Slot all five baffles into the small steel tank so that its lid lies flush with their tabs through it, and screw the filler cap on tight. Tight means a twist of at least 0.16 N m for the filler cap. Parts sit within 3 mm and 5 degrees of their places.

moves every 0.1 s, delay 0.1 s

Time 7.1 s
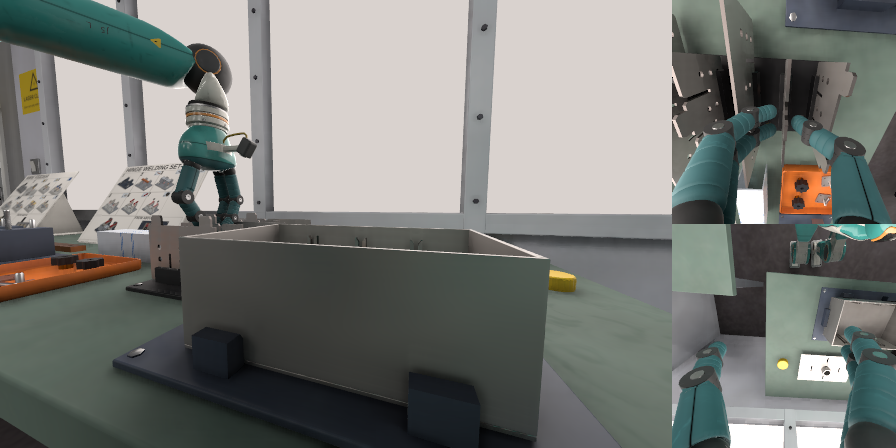C504 R563457271500600500402500518126t500425646i512574647m488574647e615422223 L449507340500600500469500405016t500517645i512484647m488484647e391447294 E511504

hold
Lt500495500i500505500m500505500
L500500500500500499500
Lt500495500i500505500m500505500
Lt500495500i500505500m500505500
Lt500495500i500505500m500505500
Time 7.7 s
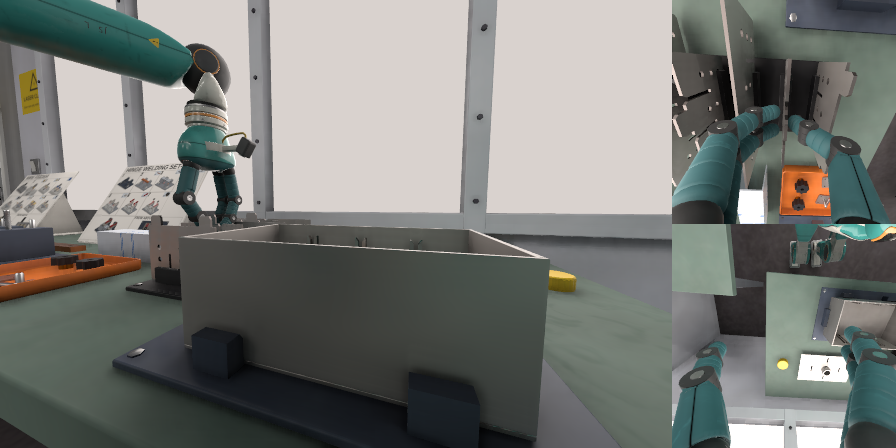C504 R563457271500600500402500518126t500425646i512574647m488574647e615422223 L449507340501600500469500405007t500512646i512488647m488488647e391447293 E511504

Lt500495500i500505500m500505500
Lt500498500i500505500m500505500
Lt500489495i500508496m500508496
Lt500479487i500516491m500516491
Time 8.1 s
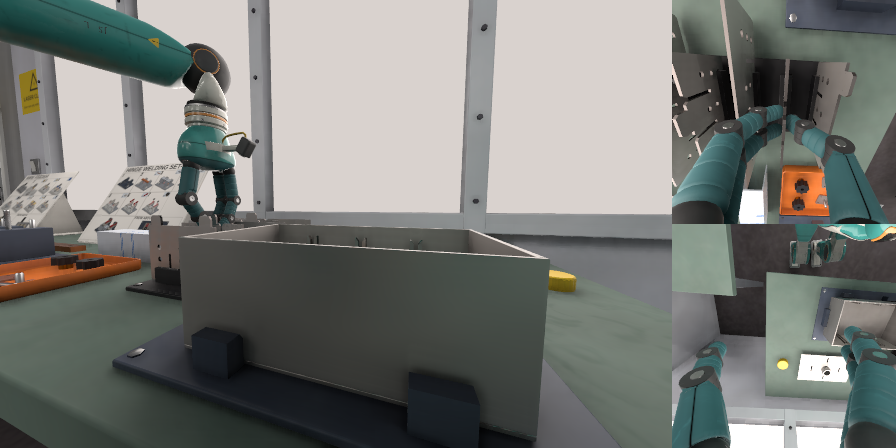C504 R563457271500600500402500518126t500425646i512574647m488574647e615422223 L449507340501600500469500405000t500509646i512492647m488492647e391447293 E511504

Lt500471480i500522487m500522487
L500499500t500472481i500521488m500521488
L500491499t500473482i500522488m500522488e501494498
L500480499t500473483e501491497
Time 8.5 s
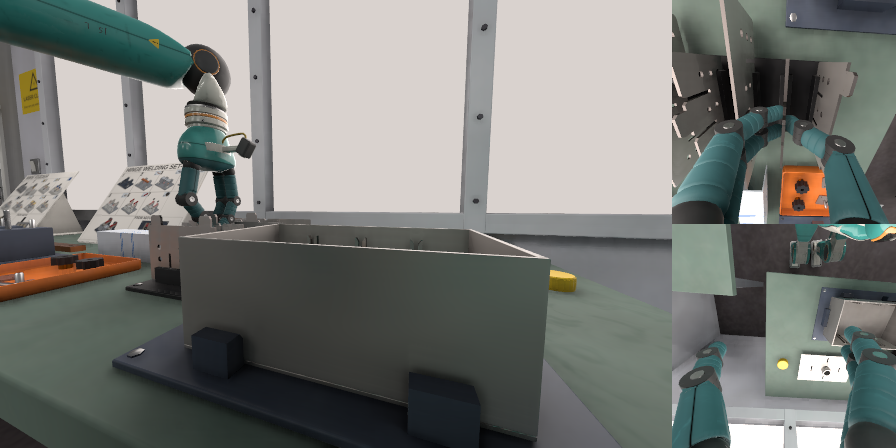C504 R563457271500600500402500518126t500425646i512574647m488574647e615422223 L449507340501600500469500405000t500507645i512493646m488493646e391447293 E511504

L501465499e503488497
L502454499500499500500
L509450495500494501500
L516453489500489501500
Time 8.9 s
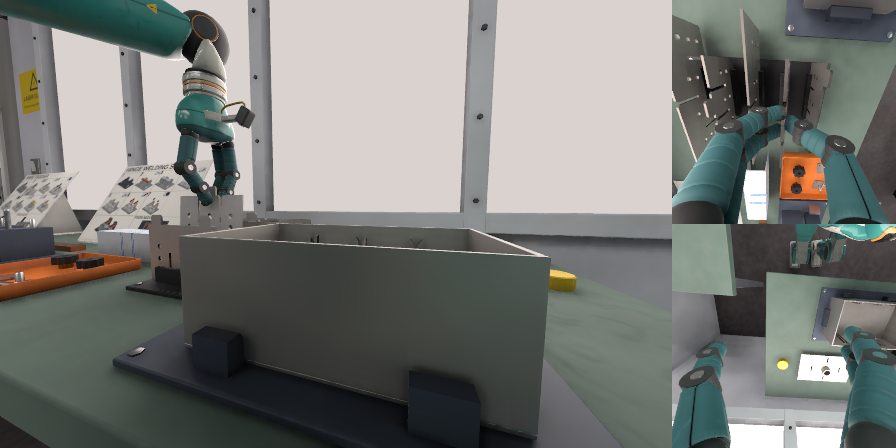C504 R563456271500600500402500518126t500425646i512574647m488574647e615422223 L449493340501600500469500405000t500507645i512493646m488493646e392442292 E511504

L522465485500486501500
L526478483500483501500
L528488481500481502500e516486504
L528494481500481502500e516486503
